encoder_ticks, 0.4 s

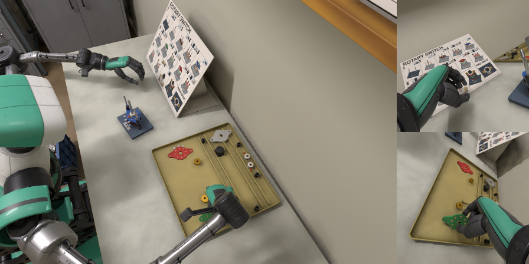R joints 124 64 -76 72 111 -98 -59, 597 -391 47, -4 -17 -98, 30 94 -18, 7, tips 15 31 124, 15 63 126, 7 44 74, -10 40 66, -21 39 60. L joints 113 98 -78 134 76 -21 34, 569 224 78, 50 -43 -75, -75 22 -63, 20, tips 15 -30 124, 21 -64 125, 4 -65 125, -12 -65 122, -27 -67 109. Torso joints 48. Base. Camera 432 -577 806, 27 51 -82, 89 -45 2
3459,2775,1181,2863,3310,928,1380,7,15,31,124,15,63,126,7,44,74,-10,40,66,-21,39,60,3338,3158,1155,3570,2909,1811,2436,20,15,-30,124,21,-64,125,4,-65,125,-12,-65,122,-27,-67,109,48,0,0,2048

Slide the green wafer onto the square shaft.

3486,2733,1160,2871,3233,877,1394,7,15,31,124,15,62,125,7,44,74,-10,40,66,-21,39,60,3338,3158,1155,3570,2910,1812,2436,20,15,-29,124,21,-64,125,4,-64,125,-12,-65,122,-27,-67,109,48,0,0,2048
